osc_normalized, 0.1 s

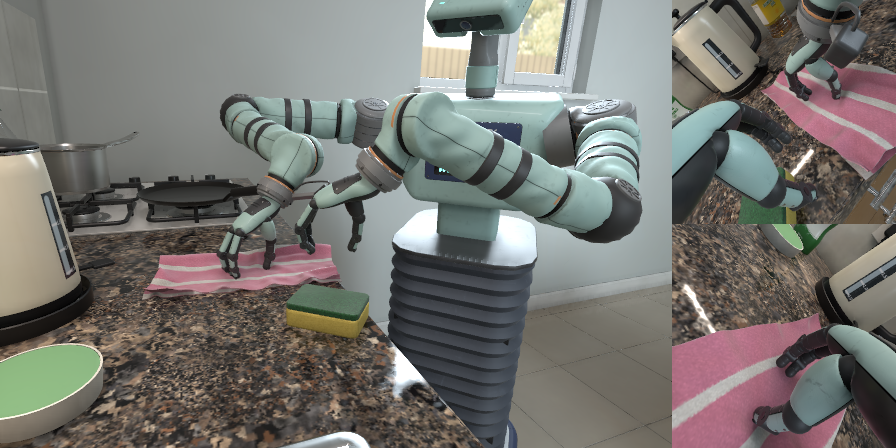R 508 -278 13, 2 -1 -100, 90 -43 2, 44, tips 12 12 104, 18 69 105, 3 68 105. L 517 -130 81, -15 -12 -98, -49 87 -3, 46, tips 13 -10 105, 17 -68 105, 4 -69 105. Camera 1005 99 266, -87 -40 -28, -42 91 2

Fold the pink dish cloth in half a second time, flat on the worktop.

[-0.021, 0.023, 0.000, 0.000, 0.000, 0.000, -0.21, 0.000, 0.000, 0.000, 0.000, 0.000, 0.000, 0.000, 0.000, 0.000, 0.000, 0.000, 0.000, 0.000, 0.000, 0.000, -0.13, 0.000, 0.000, 0.000, 0.000, 0.000, 0.000, 0.000, 0.000, 0.000]
